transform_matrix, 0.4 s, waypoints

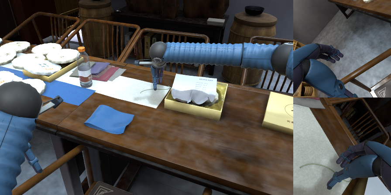R 683 -821 36, -1 3 -100, 34 -94 -3, 47, tips 15 11 144, 23 72 142, 6 72 142, -11 73 137. L 777 -96 181, 0 0 -100, -100 0 0, 116, tips 15 27 139, 23 -111 142, 6 -111 142, -11 -111 137. Camera 312 160 652, 33 -77 -55, -92 -39 0
right matrix: 0.942 0.335 -0.009 0.683 0.336 -0.942 0.026 -0.821 0.000 -0.027 -1.000 0.036; gripper: 0.047; thumb: 0.015 0.011 0.144; index: 0.023 0.072 0.142; middle: 0.006 0.072 0.142; ring: -0.011 0.073 0.137
left matrix: 0.000 -1.000 -0.002 0.777 -1.000 0.000 0.002 -0.096 -0.002 0.002 -1.000 0.181; gripper: 0.116; thumb: 0.015 0.027 0.139; index: 0.023 -0.111 0.142; middle: 0.006 -0.111 0.142; ring: -0.011 -0.111 0.137

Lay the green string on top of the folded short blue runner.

right matrix: 0.941 0.339 -0.008 0.683 0.339 -0.941 0.026 -0.821 0.002 -0.027 -1.000 0.013; thumb: 0.015 0.010 0.144
left matrix: 0.000 -1.000 -0.001 0.777 -1.000 0.000 0.001 -0.096 -0.001 0.001 -1.000 0.181
